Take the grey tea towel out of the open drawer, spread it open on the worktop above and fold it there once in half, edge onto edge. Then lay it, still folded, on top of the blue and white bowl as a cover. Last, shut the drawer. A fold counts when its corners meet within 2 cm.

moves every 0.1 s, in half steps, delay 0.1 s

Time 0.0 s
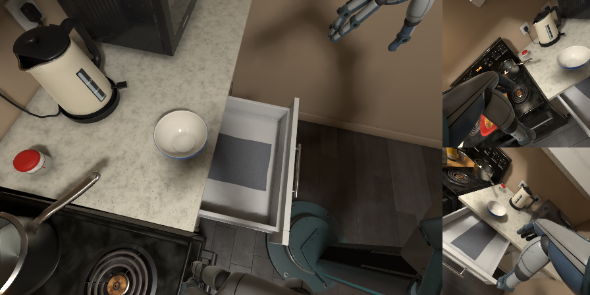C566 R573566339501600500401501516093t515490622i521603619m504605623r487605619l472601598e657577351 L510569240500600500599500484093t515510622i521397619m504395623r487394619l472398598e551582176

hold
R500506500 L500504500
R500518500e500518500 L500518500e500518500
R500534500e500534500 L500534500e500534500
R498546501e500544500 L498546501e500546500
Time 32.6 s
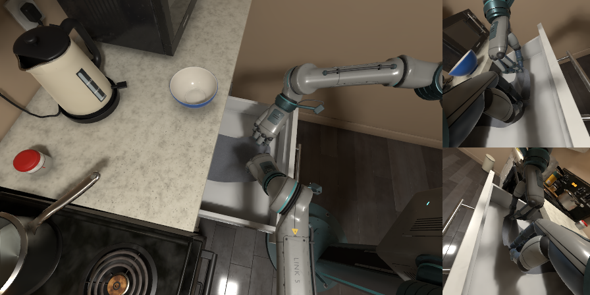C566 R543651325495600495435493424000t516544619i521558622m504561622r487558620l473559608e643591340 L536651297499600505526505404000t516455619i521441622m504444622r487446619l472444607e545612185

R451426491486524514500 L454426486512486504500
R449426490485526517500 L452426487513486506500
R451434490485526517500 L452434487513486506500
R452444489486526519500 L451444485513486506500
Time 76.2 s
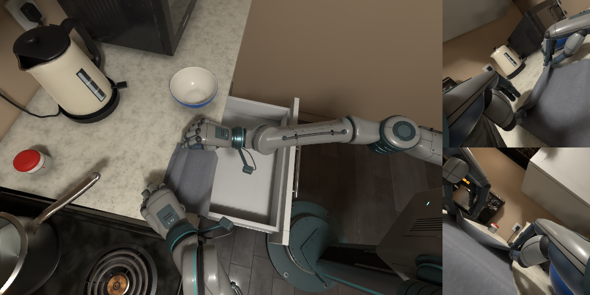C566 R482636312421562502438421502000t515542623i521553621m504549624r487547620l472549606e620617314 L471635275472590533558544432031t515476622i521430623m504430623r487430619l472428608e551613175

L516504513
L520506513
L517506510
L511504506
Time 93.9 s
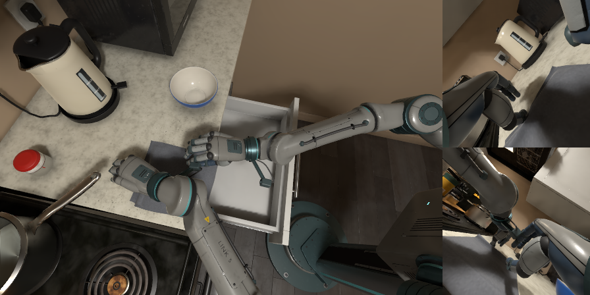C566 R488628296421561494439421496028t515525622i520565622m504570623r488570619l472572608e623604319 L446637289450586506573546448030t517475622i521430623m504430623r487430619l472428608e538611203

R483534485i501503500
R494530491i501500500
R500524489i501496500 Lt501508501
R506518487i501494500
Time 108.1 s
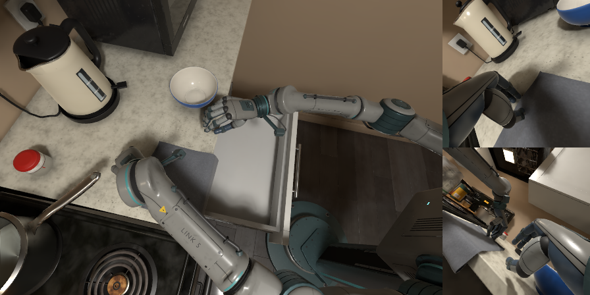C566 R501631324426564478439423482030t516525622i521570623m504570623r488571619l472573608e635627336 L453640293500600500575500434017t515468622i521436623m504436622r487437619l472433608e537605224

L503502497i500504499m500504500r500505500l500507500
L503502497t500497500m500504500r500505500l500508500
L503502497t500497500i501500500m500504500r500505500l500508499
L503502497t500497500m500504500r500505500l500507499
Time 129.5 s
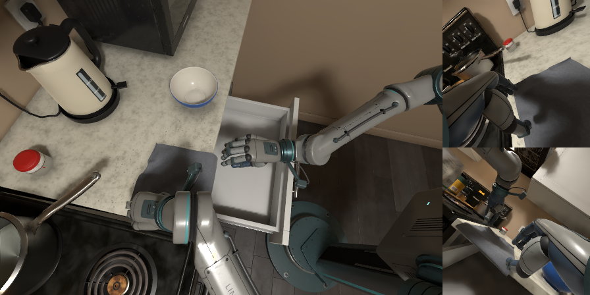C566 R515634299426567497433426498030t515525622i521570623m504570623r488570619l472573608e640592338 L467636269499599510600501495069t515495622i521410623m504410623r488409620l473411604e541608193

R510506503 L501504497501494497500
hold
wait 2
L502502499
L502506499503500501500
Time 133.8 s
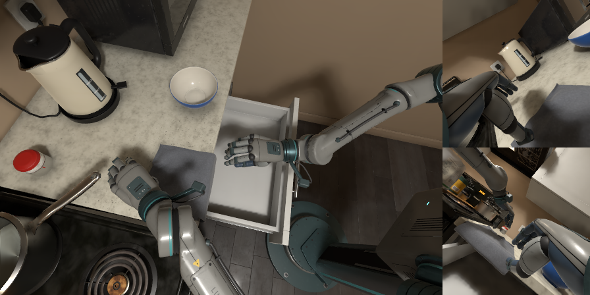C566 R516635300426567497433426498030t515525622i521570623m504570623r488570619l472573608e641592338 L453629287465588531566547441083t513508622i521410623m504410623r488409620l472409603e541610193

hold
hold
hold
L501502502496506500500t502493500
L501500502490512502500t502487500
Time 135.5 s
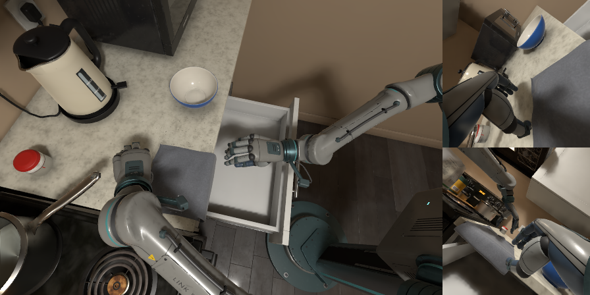C566 R516635300426567497433426498030t515525622i521570623m504570623r488571619l472573608e641592338 L456630290471595510510514401070t515495622i521410623m504410623r488409620l472409603e537606214

L504512505484528509500
L506520504485528510500
L506524504487528511500
L505524502489524511500
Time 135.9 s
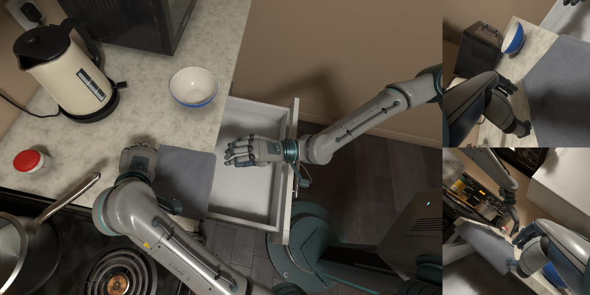C566 R516635300426567497433426497030t515525622i521570623m504570623r488570619l472573608e641592338 L457633291466594507488503401070t515495622i521410623m504410623r488409620l472409603e537606220

L503526501492516507500
L501528502495508504500
L500524500
L500518500
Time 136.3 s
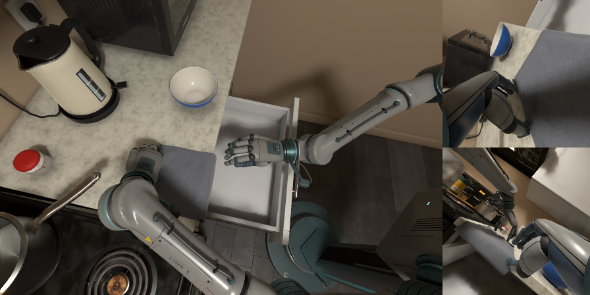C566 R516635300426567497433426498030t515525622i521570623m504570623r488570619l472573608e641592338 L457639291463593506480498402070t515495622i521410623m504410623r488409620l472409603e537607220

hold
hold
hold
L499506498506500498500
L499508498512500497500
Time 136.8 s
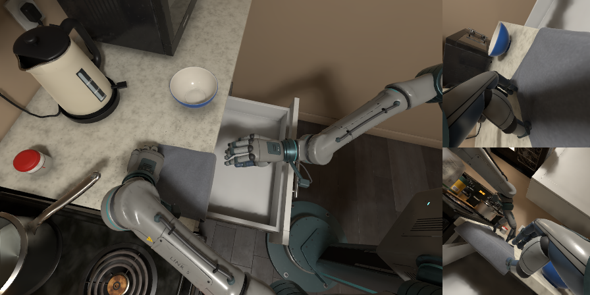C566 R516635300426567497433426498030t515525622i521570623m504570623r488570619l472573608e641592338 L457640291463593507480499402070t515495622i521410623m504410623r488409620l472409603e537608220

L499506496
Lt501499500
Lt502500500
hold
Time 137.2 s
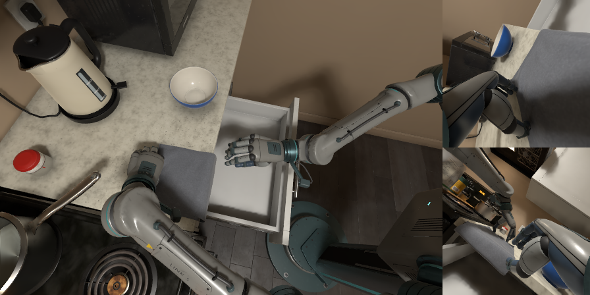C566 R516635300426567497433426497030t515525622i521570623m504570623r488571619l472573608e641592338 L457640291464593511480503402070t514495622i521410623m504410623r488409620l472409603e537609218

Lt501506500
L498508501t500508501
hold
Lt500509500
Lt501508499
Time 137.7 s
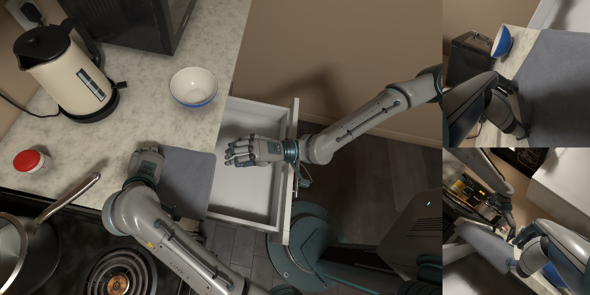C566 R516635300426567497433426498030t515525622i521570623m504570623r488570619l472573608e641592338 L457640291463592511480503402075t512500623i521410623m504410623r488409620l472409603e537609218

Lt502507499
Lt503505499
hold
Lt504501499
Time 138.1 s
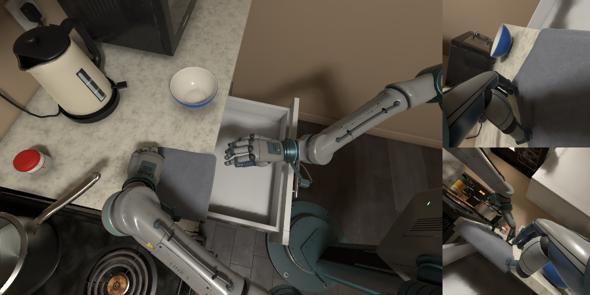C566 R516635300426567497433426497030t515525622i521570623m504570623r488571619l472573608e641592338 L457640291464593511480503402082t511507621i521410623m504410623r488409620l472409603e537609218

Lt504498500
Lt505495501
Lt505496501
Lt505497501
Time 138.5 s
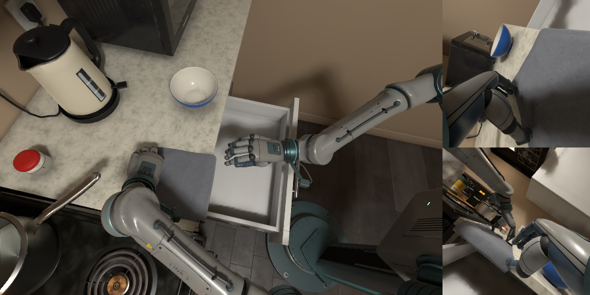C566 R516635299426567497433426497030t515525622i521570623m504570623r488570619l472573608e641592338 L457640291463592510480503402079t512504622i521410623m504410623r488409620l472409603e537609218

L498506501t504497501
L496506501
L493506503t504498501
L489506504t504500501
L483508505t502500500
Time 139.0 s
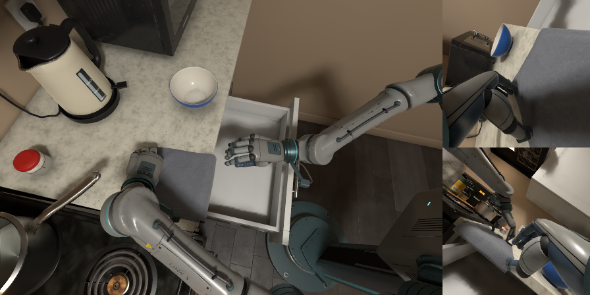C566 R516635299426567497433426497030t515525622i521570623m504570623r488570619l472573608e641592338 L456640291463593510480503402079t514504622i521410623m504410623r488409620l472409603e537609220

L482508503t501500500
L486504501502500499500t500500499
L490494502
L494480500t499500499
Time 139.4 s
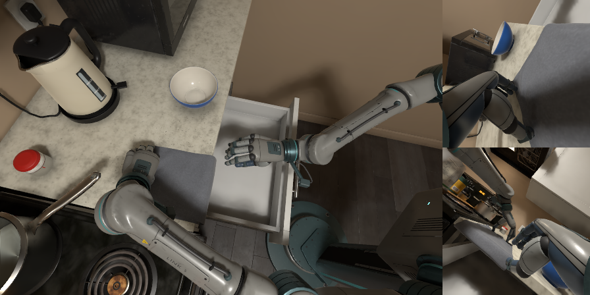C566 R516635300426567497433426497030t515525622i521570623m504570623r488570619l472573608e641592338 L454640292464593510480503402080t515505622i521410623m504410623r488409620l472409603e537607226

L498472501t499500500
L502474499
L500484500
L498494501
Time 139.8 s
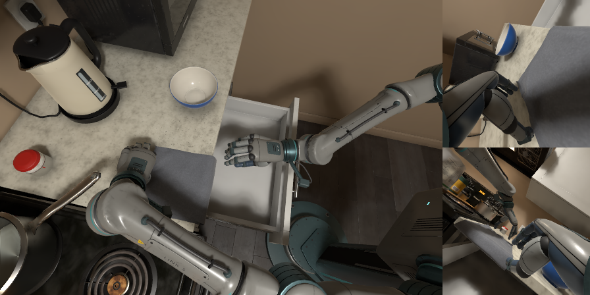C566 R516635300426567497433426497030t515525622i521570623m504570623r488570619l472573608e641591338 L453635292464593511480504402080t514505622i521410623m504410623r488409620l472409603e538605228

hold
L500500500
hold
L503496501500498500500t501487500i500512500m500512500r500511500l500510503
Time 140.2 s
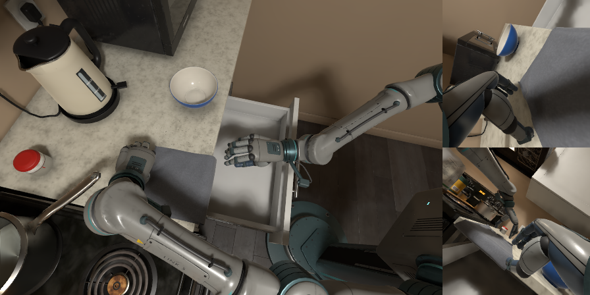C566 R516635300426567497433426497030t515525622i521570623m504570623r488571619l472573608e641592338 L453634292464593511480504402080t514505622i521410623m504410623r488409620l472409603e538605228

L505492507501494497500
L510482515502488495500t501488500i500511500m500512500r500511500l501510503
L519472525504482494500t500490500i500510500m500511500r500512500l501510502e496498480
L526462533505476491500t500491500i500505500m500505500r500505500l500509501e501498476
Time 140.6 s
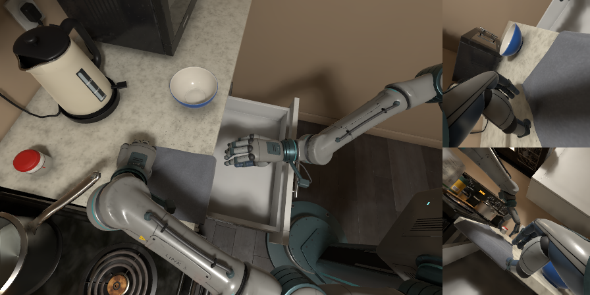C566 R516635300426567497433426498030t515525622i521570623m504570623r488571619l472573608e641592338 L456631295466594509489506401050t515490622i521425623m504425623r488424620l473422607e538604225

L531458539506470489500t500490500i500505500m500505500r500506500l500505501
L536458548508468488500t500490500l500502500
L542462552509468490500t500501500i500501500m500501500
L546470557510468492500t500496499i500504499m500502499
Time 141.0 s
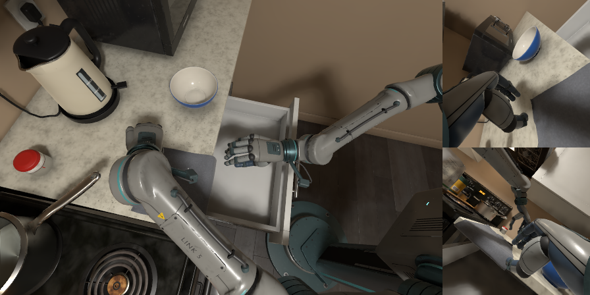C566 R516635300426567497433426497030t515525622i521570623m504570623r488571619l472573608e641592338 L463622305471596507513511401035t515480622i521430623m504430623r488430620l473428608e538601222

L550478562512466491500t500496500i500501500m500501500
L553482563512466491500t500496500m500500501e501488504
L556484566510468492500t499500500i500498500m500499500e503488514
L556486566510468492500t500494499i500503500m500501500e506482521
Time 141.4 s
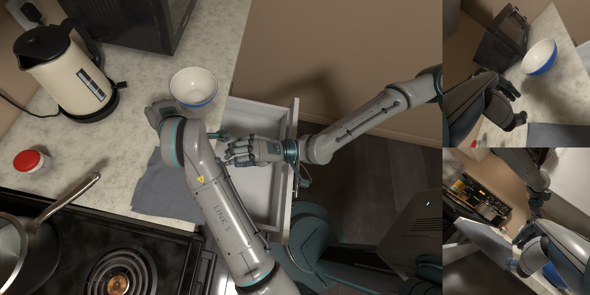C566 R516635300426567497433426497030t515525622i521570623m504570623r488571619l472573608e641592338 L475618319475597508538517409032t515477622i521430623m504430623r488430620l473428608e539598223

L554488565512466491500t500498500i500499500m500500499e509480527
L551490564510466494500i500499500e510478537
L551496564511466496500m500499500e511478543
L547500563511466496500e515480548
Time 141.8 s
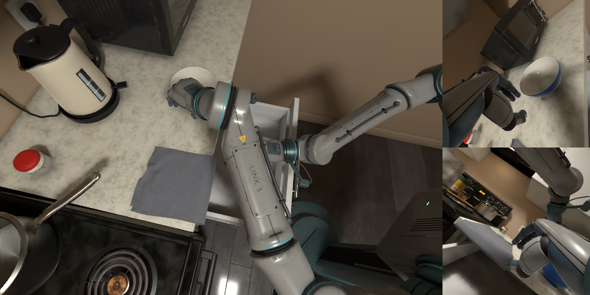C566 R516635300426567497433426497030t515525622i521570623m504570623r488570619l472573608e641592338 L486615333477597509561522424030t515475622i521430623m504430622r488430620l473428608e541593230

L544506562509466496500e518482555
L542510561507466497500e523484562
L542512561509464496500e527486569
L537510556509466496500e531492567
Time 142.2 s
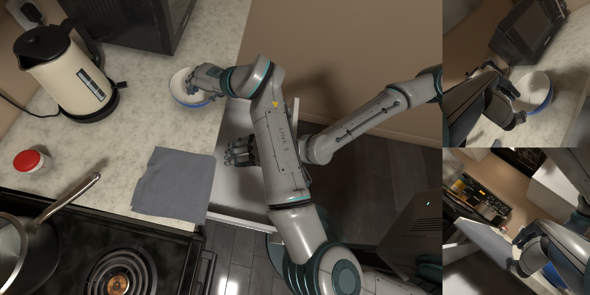C566 R516635300426567497433426497030t515525622i521570623m504570623r488571619l472573608e641592338 L496617347477597510579525444030t515475622i521430623m504430623r488430620l473428608e546590243

L534508549508472499500
L526506539506478500500
L517504526504486499500
L510502515502492499500
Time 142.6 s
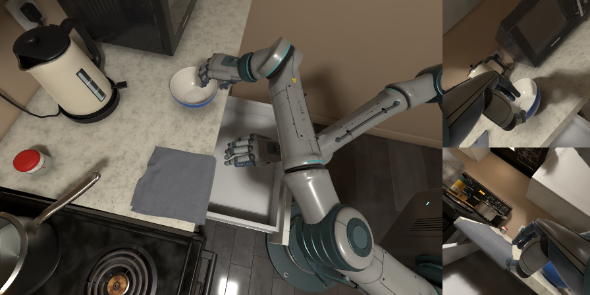C566 R516635300426567497433426498030t515525622i521570623m504570623r488570619l472573608e641592338 L501618355476597511587526459030t515475622i521430623m504430623r488430620l473428608e551589253

hold
hold
hold
L500506500
L498514501
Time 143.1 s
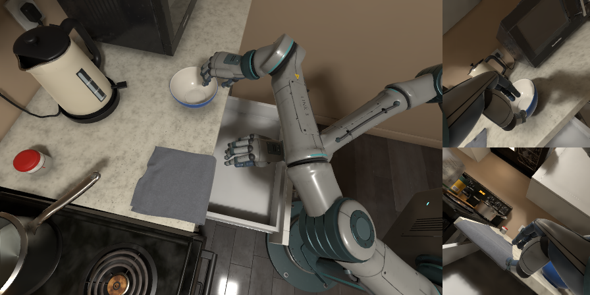C566 R516635300426567497433426497030t515525622i521570623m504570623r488570619l472573608e641592338 L502618356476597511588526461030t515475622i521430623m504430623r488430620l473428608e552589256

L496522500
L496526500
L497526499
L497526499
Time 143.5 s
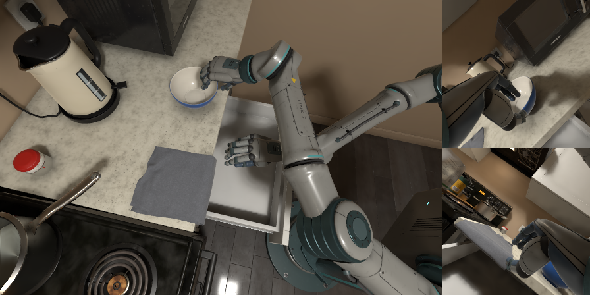C566 R516635300426567497433426497030t515525622i521570623m504570623r488571619l472573608e641592338 L501623356476596511588526461030t515475622i521430623m504430623r488430620l473428608e552590255

L498522501
L498516501
hold
hold
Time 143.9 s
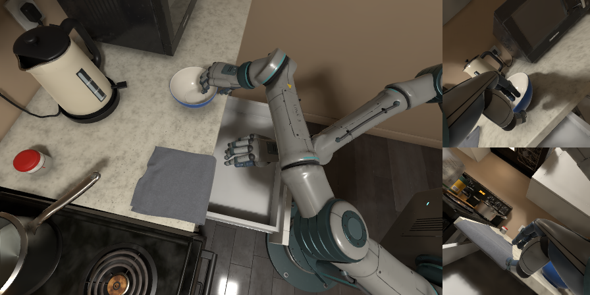C566 R516635300426567497433426498030t515525622i521570623m504570623r488571619l472573608e641592338 L501628356476597511588526461030t515475622i521430623m504430623r488430620l473428608e551591255

L500500500
Le497506499
hold
hold
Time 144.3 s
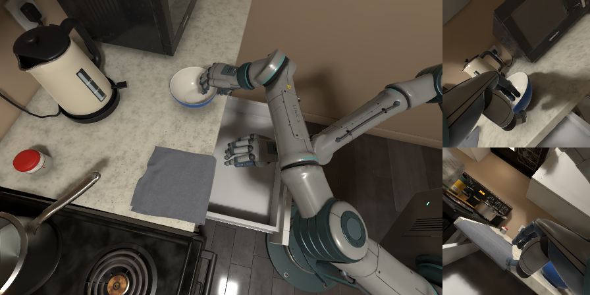C566 R516635300426567497433426497030t515525622i521570623m504570623r488571619l472573608e641592338 L501627356476596511588526461030t515475622i521430623m504430623r488430620l473428608e551592255

Lt500496500i500504500m500505500r500506500l500506500
L500500500
Lt500496500i500504500m500505500r500507500l500506500
Lt500496500i500504500m500505500r500506500l500505500
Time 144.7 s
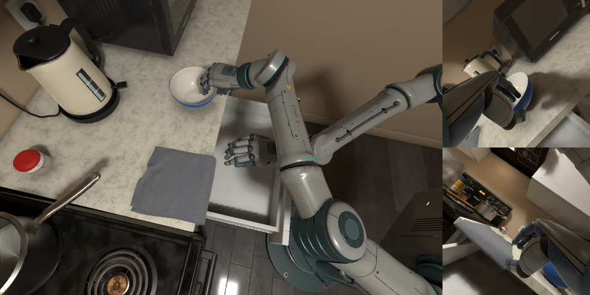C566 R516635300426567497433426497030t515525622i521570623m504570623r488570619l472573608e641592338 L501628356476596511588526461023t515472622i521433623m504434623r488435620l472433608e551592255

Li500504500m500505500r500506500l500504500
Lt500496500i500504499m500505500r500506499l500504500
Lt500496500i500505499m500505500r500506499l500504500
Lt500496500m500505500r500506500l500504500
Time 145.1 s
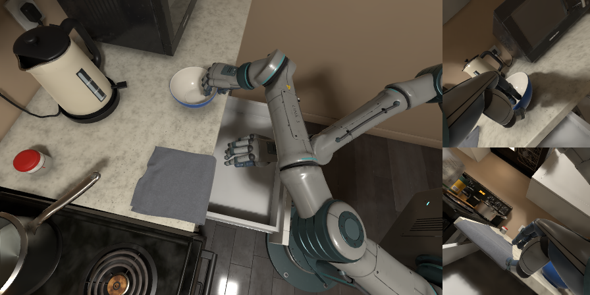C566 R516635300426567497433426497030t515525622i521570623m504570623r488571619l472573608e641592338 L501628356476597511588526461013t515468622i521439622m504440623r488443619l472438608e551592255

Lt500496500i500501500m500505500l500505500
Lt500496500m500505500l500505499
Lt499500500m500505500r500501500l500505499
Li500501500m500503500
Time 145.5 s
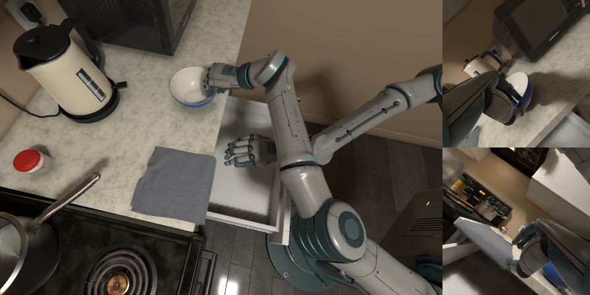C566 R516635300426567497433426497030t515525622i521570623m504570623r488570619l472573608e641592338 L501628356476597511588526461006t516464622i521440622m504447623r488448620l472445607e551592255

Lt500496499i500498501m500500499r500499500l500500501
Lt501486495i500503499m500502498
Lt502480492i500506498m500504498
Lt501486494i500505499
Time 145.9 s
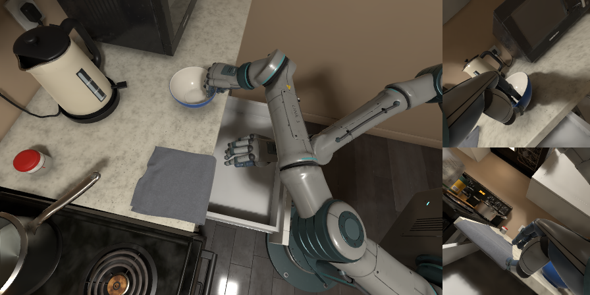C566 R516635300426567497433426497030t515525622i521570623m504570623r488571619l472573608e641592338 L501628356476597511588526461001t516460621i521441622m504447622r488447620l472445607e551592255

Lt501486494i500505499m501507497
Lt501484493i499508498m501508496
Lt502482492
Lt502480491i499509497m501510496r500503500l500502500
hold
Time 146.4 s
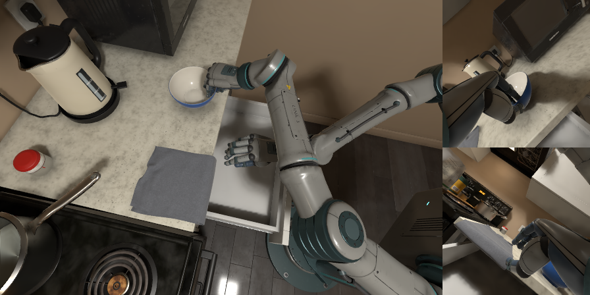C566 R516635300426567497433426497030t515525622i521570623m504570623r488570619l472573608e641592338 L501628356476596511588526461000t516460621i520443622m504448623r488447620l472445607e551592255

Lt501480491i500509497
L499496498m500510495r500504498
L498494494
L495490487500496500500
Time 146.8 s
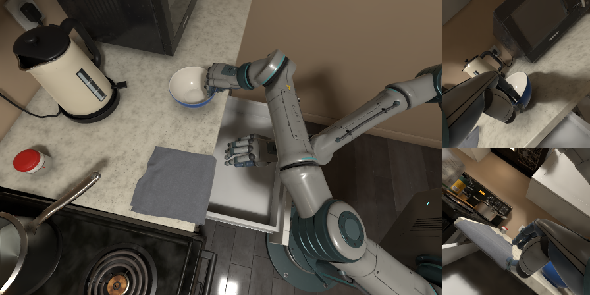C566 R516635300426567497433426498030t515525622i521570623m504570623r488571619l472573608e641592338 L501627356476596511588526461000t516460621i520443621m503448623r487449620l472447607e550592254

L492488475500492500500t502476488i500510497m502511494
L489490461500488500500t502474486i500512496m503512493
L482492449499484498500t502471484i500514495m504513493r501504498
L479494442499482498500e483496464
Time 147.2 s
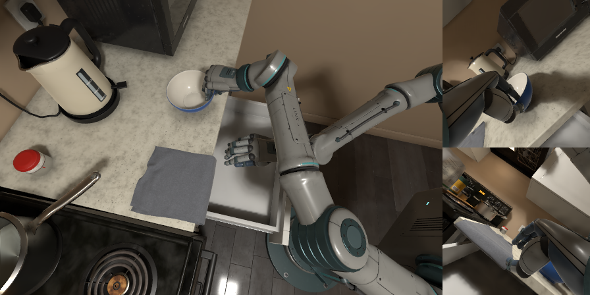C566 R516635300426567497433426498030t515525622i521570623m504570623r488571619l472573608e641592338 L499625349475596509591526467000t516459621i521443622m502449623r487450619l472447607e548589249

L477496436498480501500
L478500433498478501500r501503499
L479500437500478500500
L480504445499482498500
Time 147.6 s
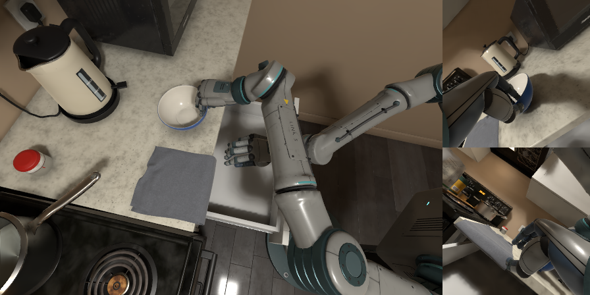C566 R516635300426567496433426497030t515525622i521570623m504570623r488570619l472573608e641592338 L494625335474596506595526481000t516459621i521443622m502449623r488449619l472447607e545588240

L484508455497486499500m503514492r501504498
L489508468498490501500e493506481
L493510483
L496510491499498498500
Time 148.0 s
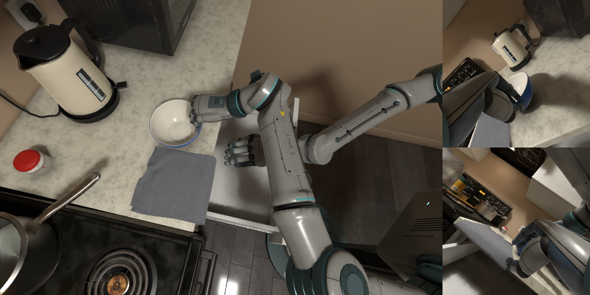C566 R516635300426567497433426498030t515525622i521570623m504570623r488570619l472573608e641592338 L491626326474596503596526490000t517459621i521443621m505449623r488449619l472447607e544588236

L499506496t500472484r500503499
hold
hold
hold
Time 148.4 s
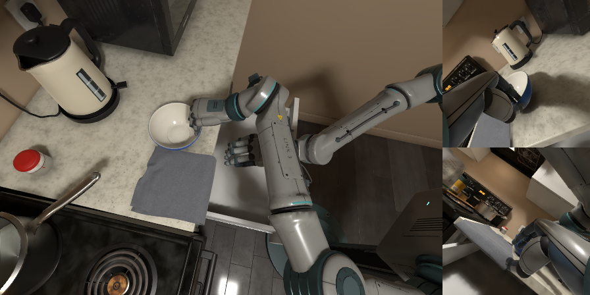C566 R516635300426567497433426497030t515525622i521570623m504570623r488570619l472573608e641592338 L490628326474597502596526490000t517460621i521444621m505449623r488450619l472447607e543589236

Lt499485493i499506498m500507496r500502499
Lt500499500i500499500m500499500r501500500
Lt500502500i500498501m500498500r500498500l500498500
Lt500504500i500496501m500496500r500494501l500495501
Lt499510499i500489501m501489500r499485500l500484501
Lt498524500i500480501m500476500r500473501l500476500
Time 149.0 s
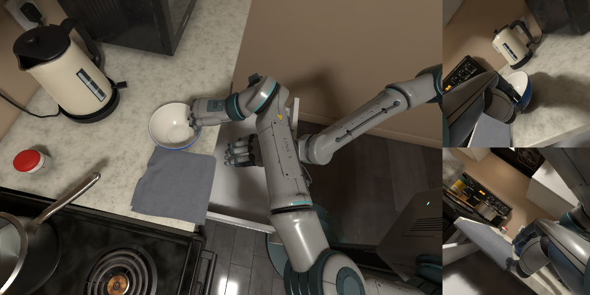C566 R516635300426567497433426497030t515525622i521570623m504570623r488570619l472573608e641592338 L490628326475597502596526490006t517464622i521440622m505445623r488445620l472443607e543589236

Lt499530500i500474500m499467499r500474500l500470496
L500500500t499524500i500477498m499475499r500475499l500478495
Li500487499m499486500
Lm499495500l500495498
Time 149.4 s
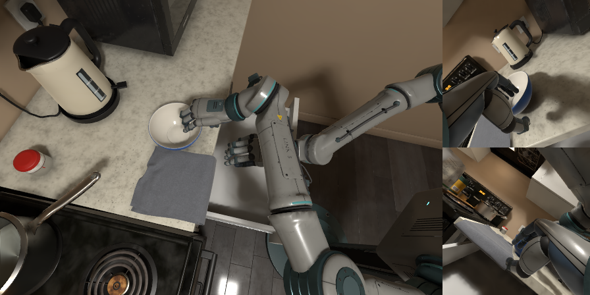C566 R516635300426567497433426497030t515525622i521570623m504570623r488570619l472573608e641592338 L490628326475597502596526491068t515494622i521411622m505411623r487412620l472411604e543589236

hold
hold
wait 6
L502494499
L503484501
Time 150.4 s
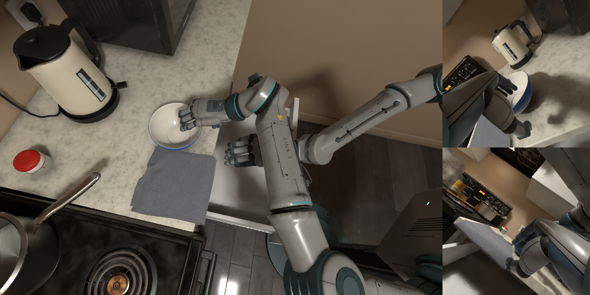C566 R516635300426567497433426498030t515525622i521570623m504570623r488571619l472573608e641592338 L490627326475597502596526491073t515496622i521408622m504408623r487408619l472408603e544588236

L507468501
L510450503
L510446504
L510458503
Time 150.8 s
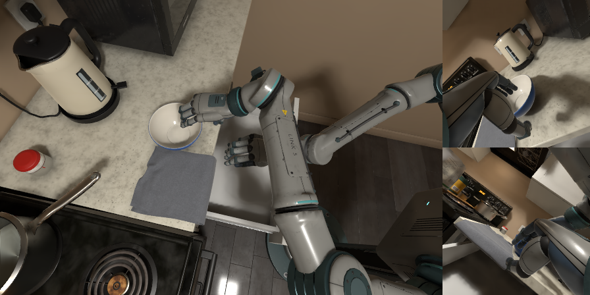C566 R516635300426567497433426497030t515525622i521570623m504570623r488571619l472573608e641592338 L492619326475597503596526491073t515496622i521408622m504408623r487408619l472408603e545585237

L505474502
hold
hold
hold
